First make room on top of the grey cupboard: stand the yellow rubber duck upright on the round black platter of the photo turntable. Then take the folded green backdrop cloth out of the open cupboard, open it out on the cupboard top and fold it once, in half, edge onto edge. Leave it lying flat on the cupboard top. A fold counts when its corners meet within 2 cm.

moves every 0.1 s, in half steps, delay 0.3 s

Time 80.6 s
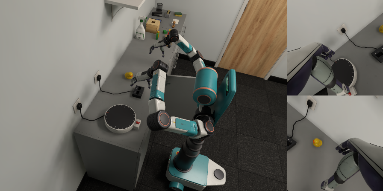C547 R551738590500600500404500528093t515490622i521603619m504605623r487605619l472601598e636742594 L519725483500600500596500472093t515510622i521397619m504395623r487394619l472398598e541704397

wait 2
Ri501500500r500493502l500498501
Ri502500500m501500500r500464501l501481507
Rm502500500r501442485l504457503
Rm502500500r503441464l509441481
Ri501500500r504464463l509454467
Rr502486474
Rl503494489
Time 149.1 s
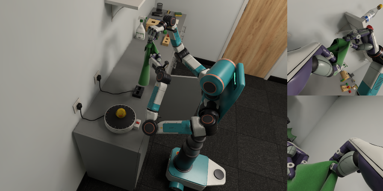C547 R529678540456577453448436444000t515538622i523549619m506550623r492529564l483531556e601728580 L545698531536500593593500464000t518454623i524443622m504454622r488452619l472450606e538757422

R510486525500502500500 L501476512494502505500
R519474546498506501500 L500458523490500510500i497527488e481424508
R525466561498508501500 L498444532487500513500e479396509
R529464566500508500500 L496434534486500514500e486394518
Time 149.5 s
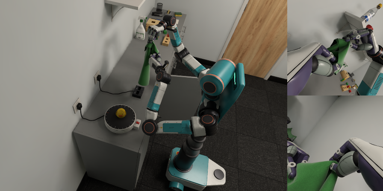C547 R529678541456577453447436444000t515538622i523549619m506550623r492529564l483531556e601727581 L545697532537501593593500463000t518453622i522441622m505456621r488452619l472450606e537756422

R528464567500510500500 L497428538484498518500
R528466567498510501500 L497426541482498519500
R525472564498510501500 L499428541483498521500
R523476558500512503500 L500428538482496522500
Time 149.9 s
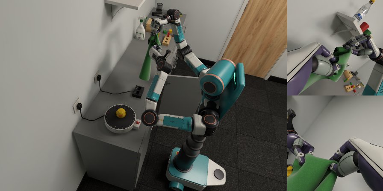C547 R535671555453576456445435448000t515538622i523549619m506550623r492529564l483531556e604722582 L544684539536514592593506463000t518453622i522441622m504456621r488452619l472450606e534737426

R520480551500512503500 L498430537482494522500
R519482546498512501500 L498430537483494524500
R519484546500512503500 L500430538483494524500e543410538
R516486543498510504500 L500434536483494521500e549406530
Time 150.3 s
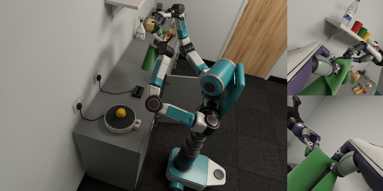C547 R539665568449575458442434453000t515538622i523549619m506550624r492529564l483531556e609717584 L543671547532530590592514463000t518453622i522441622m505456621r488452619l472450606e536715435

R514488534497508502500 L501446530486496518500e547418521
R509492524498506501500 L499460521491496515500e540438515
R503496510500504500500 L496478508e521470507
Le504492499
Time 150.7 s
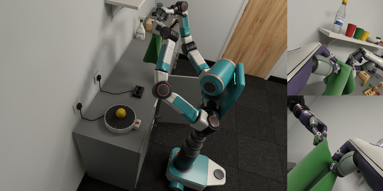C547 R543662579443573462439432459000t515538622i523549619m506550624r492529564l483531556e612714585 L543655557521549585589526463000t518452622i522441622m505457621r488452619l472450606e546694443

L500498497
hold
hold
hold
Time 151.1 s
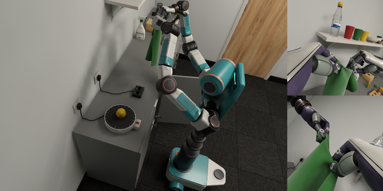C547 R544661581442573463438432461000t515538622i524549619m506550624r492529564l483531556e613713585 L542651559517552584589529464000t518452622i522441622m505457621r488452619l472450606e551686445

hold
hold
hold
hold
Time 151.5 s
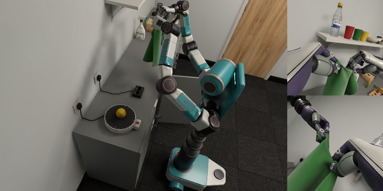C547 R544661581442573463438432461000t515538622i524549619m506550624r492529564l483531556e613713586 L542651559517552584589529464000t518452622i522441622m505457621r488452619l472450606e551686445

hold
hold
hold
hold
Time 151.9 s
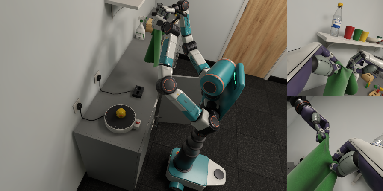C547 R544661581442573463438432461000t515538622i524549619m506550624r492529564l483531556e613713586 L542651559517552584589529464000t518452622i522441622m505457621r488452619l472450606e551686445

hold
hold
hold
hold
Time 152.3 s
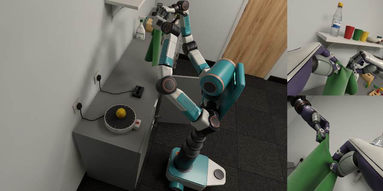C547 R544661581442573463438432461000t515538622i524549619m506550624r492529564l483531556e613713586 L542651559517552584589529464000t518452622i522441622m505457621r488452619l472450606e551686445

hold
hold
hold
hold
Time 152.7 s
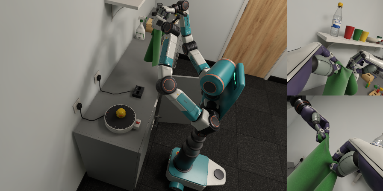C547 R544661581442573463438432461000t515538622i524549619m506550624r492529564l483531556e613713586 L542651559517552584589529464000t518452622i522441622m505457621r488452619l472450606e551686445

hold
hold
hold
hold
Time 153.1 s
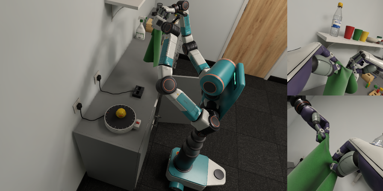C547 R544661581442573463438432461000t515538622i524549619m506550624r492529564l483531556e613713586 L542651559517552584589529464000t518452622i522441622m505457621r488452619l472450606e551686445

hold
hold
hold
hold
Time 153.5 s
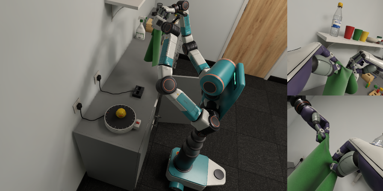C547 R544661581442573463438432461000t515538622i524549619m506550624r492529564l483531556e613713586 L542651559517552584589529464000t518452622i522441622m505457621r488452619l472450606e551686445

hold
hold
Rt507542473r500500499
Rt505531483i497490495m498487491r500500502l500500502
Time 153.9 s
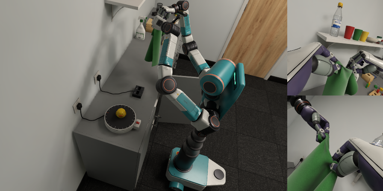C547 R544661581442573463438432461000t515538622i524549619m506550624r492529564l483531556e613713586 L542651559517552584589529464000t518452622i522441622m505457621r488452619l472450606e551686445

Rt502506496i500508502m500507498r499501506l500500506
Rt500487500i501520504m500519500r499502512l500500509
Rt499482501i498522503m499522500l500501511
Rt499482501i498517501r500501507
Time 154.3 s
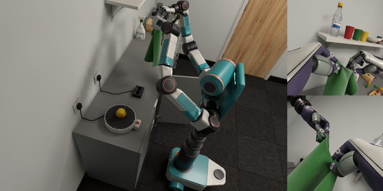C547 R544661581442573463438432461000t515538622i526549619m507551623r492529566l483531557e613713586 L542651559517552584589529464000t518452622i522441622m505457621r488452619l472450606e551686445

Rt500492500i498506500m500506499r500501503l499501505
Rt500499500
Ri500499500m500499500
hold
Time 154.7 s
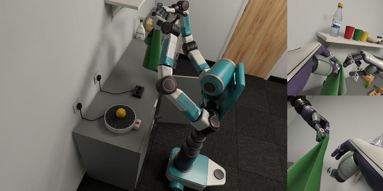C547 R544661581442573463438432461036t515522622i524573623m506573623r491531578l482532568e613713586 L542651559517552584589529464000t518452622i522441622m505457621r488452619l472450606e551686445

hold
hold
R502500503
R510504523502502499500
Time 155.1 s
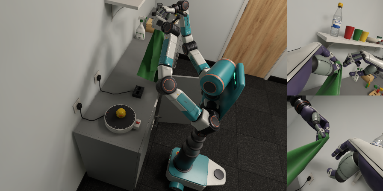C547 R544661581442573463438432461035t515523622i523573623m506573623r491532578l481532570e613713586 L542651559517552584589529464000t518451622i522440622m505457621r488452619l472450606e551686445

R518508542
R525510554503504498500
R526514559502504496500
R526520559501504494500
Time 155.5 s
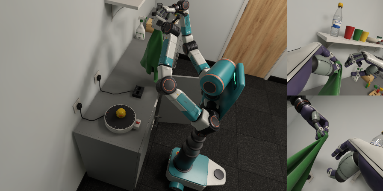C547 R545662585443573464438432461035t515523622i523573623m506573623r491532578l481532570e614713586 L542651559517552584589529464000t518451622i522440622m505457621r488452619l472450606e551686445

R525528557499502493500
R526538559495500491500
R527552560490498490500
R526570556484496487500
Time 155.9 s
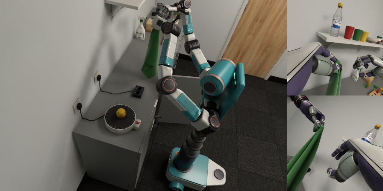C547 R550665596444575466435434462035t515523622i523573623m506573623r491532578l481532570e617711586 L542651559517552584589529464000t518451622i522440622m505457621r488452619l472450606e551686445

R525582551482494484500
R525586551481494482500
R524586550478496482500
R522582541474500483500
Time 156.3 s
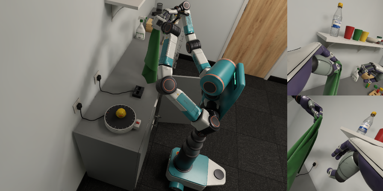C547 R557680611452576457430437467035t515523622i523573623m506573623r491532578l481532570e621711588 L542651559517552584589529464000t518451622i522440622m505457621r488452619l472450606e551686445

R520578532472504484500
R518572526472510487500
R516562518473516488500e549584523
R514552512473518488500
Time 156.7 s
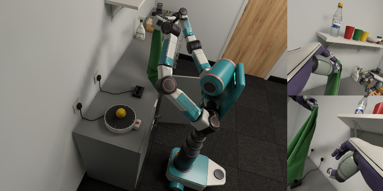C547 R562699620462572442422441477035t515523622i523573623m506573623r491532578l481532570e622713588 L542651559517552584589529464000t518451622i522440622m505457621r488452619l472450606e551686445

R515546506471520489500
R512542503473520491500
R510540503474520493500e579544504
R508534501477518493500
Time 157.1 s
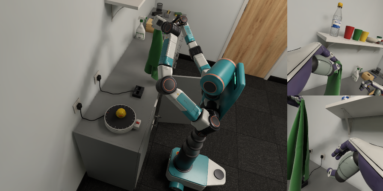C547 R565712624461562432416446499035t515523622i523573623m506573623r491532578l481532570e631728592 L543651559517552584589529464000t518451622i522440622m505457621r488452619l472450606e551686445

R507530499479516493500
R507526499482514494500e552512495
R507528499482514494500e545518493
R504530499482514494500e537526492
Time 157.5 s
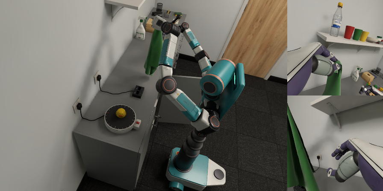C547 R567719624454551427414453521035t515523622i523573623m506573623r491532578l481532570e648739593 L542651559517552584589529464000t518451622i522440622m505457621r488452619l472450606e551687445

R506530498481516492500e530540489
R509534498478518492500
R511538501475520491500
R511540501473522491500
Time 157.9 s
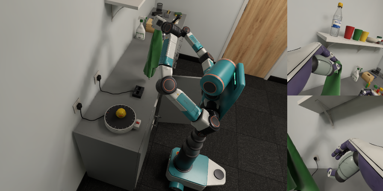C547 R568725624448543426416461537035t515523622i523573623m506573623r491532578l481532570e658743591 L542651559517552584589529464000t518451622i522440622m505457621r488452619l472450606e551686445

R512540499473522491500
R512538499473522491500
R509538498474520493500
R509538498475520491500
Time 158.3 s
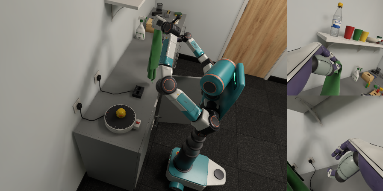C547 R570734624438532428421476557035t515523622i523573623m506573623r491532578l481532570e665755587 L542651559517552584589529464000t518451622i522440622m505457621r488452619l472450606e551686445

R509534498478518492500
R506522498485512494500
R504510499490506497500
Re510498497
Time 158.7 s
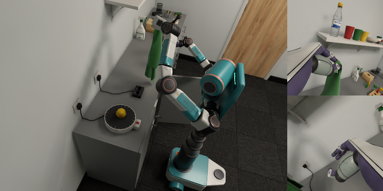C547 R571742624429523434431494572035t515523622i523573623m506573623r491532578l481532570e672764582 L542651559517552584589529464000t518451622i522440622m505457621r488452619l472450606e551686445

hold
hold
hold
hold
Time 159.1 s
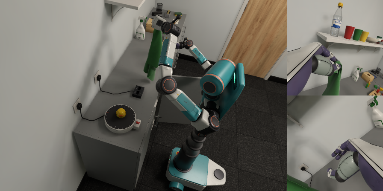C547 R572744624426520435434500575035t515523622i523573623m506573623r491532578l481532570e675766580 L542651559517552584589529464000t518451622i522440622m505457621r488452619l472450606e551686445

E498506
E488527
E473558
E458588
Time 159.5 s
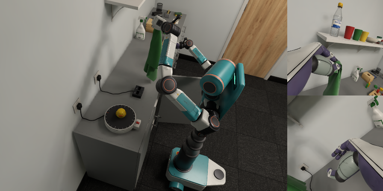C547 R572744624426520435434500575035t515523622i523573623m506573623r491532578l481532570e675765580 L542651559517552584589529464000t518451622i522440622m505457621r488452619l472450606e551686445

E450604
E451602
E461581
hold
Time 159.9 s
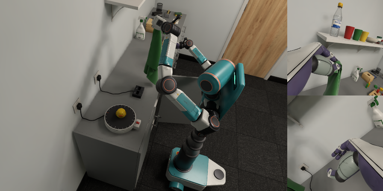C547 R572744624426520435434500575035t515523622i523573623m506573623r491532578l481532570e675765580 L542651559517552584589529464000t518451622i522440622m505457621r488452619l472450606e551686445

R501500498
hold
hold
hold
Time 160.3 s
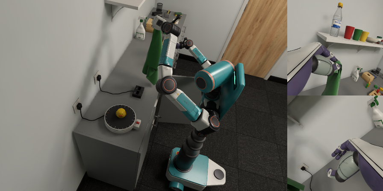C547 R572744624426520435434500575035t515523622i523573623m506573623r491532578l481532570e675765580 L542651559517552584589529464000t518451622i522440622m505457621r488452619l472450606e551686445

R500498500500502500500
hold
hold
hold
